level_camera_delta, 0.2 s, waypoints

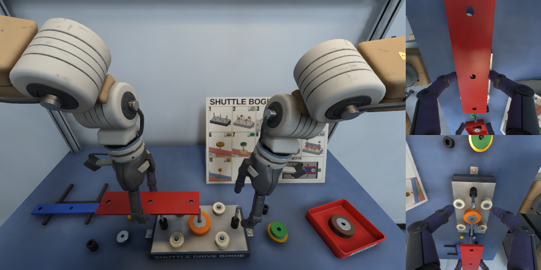R 89 365 234, -21 98 0, 2 0 -100, 66, tips 0 -42 146, 0 41 146. L -119 349 231, 8 100 0, -2 0 100, 49, tips 0 32 146, 0 -33 146. Base. Camera 506, 0 59 81, 100 0 0

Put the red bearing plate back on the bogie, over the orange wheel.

R500500500500500500500t500501500i500500500 L558499501500500499485t500469489i500545481 B500500500
